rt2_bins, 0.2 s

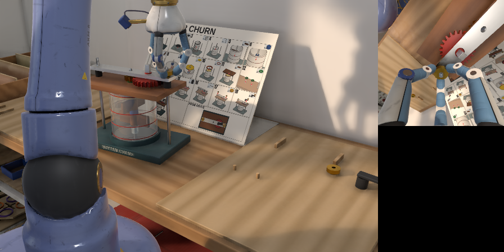R 470 169 211, 0 0 -100, 94 35 0, 24, tips 0 -20 146, 18 9 146, -17 9 146. Base. Camera -228 -477 475, 71 59 -39, 64 -77 -1

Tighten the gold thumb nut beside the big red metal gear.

0 128 128 128 128 128 109 240 128 128 128 128 128 128 128 128 128 128 128 128
